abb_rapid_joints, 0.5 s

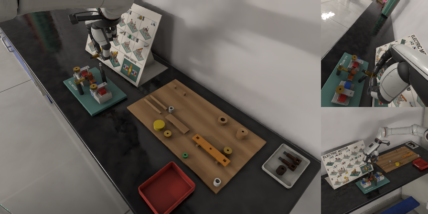R joints -1 30 78 22 69 -94, 716 154 163, -4 6 -100, 51 86 3, 4, tips 25 47 155, 26 81 157, 9 64 89, -15 61 80, -31 59 72. Torso joints 530. Base. Camera 216 -368 606, 60 33 -73, 47 -88 -1
MoveAbsJ [-1.1,30.1,77.8,21.8,69.2,-93.7], vmax, fine, tool0;
g_MoveTo 3.7;
Set_thumb [24.6,47.5,154.6];
Set_index [25.8,80.8,156.6];
Set_middle [9.4,64.1,88.6];
Set_ring [-14.7,60.6,79.8];
Set_little [-31.2,59.1,72.0];
Set_torso [530.0];
Set_base [0.0,0.0,0.0];

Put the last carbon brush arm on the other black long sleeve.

MoveAbsJ [-3.1,38.2,70.9,21.5,75.2,-102.7], vmax, fine, tool0;
g_MoveTo 0.0;
Set_thumb [26.5,62.3,148.0];
Set_index [28.5,66.9,149.2];
Set_middle [9.4,64.2,88.5];
Set_ring [-14.9,61.0,79.6];
Set_little [-30.5,59.1,71.9];
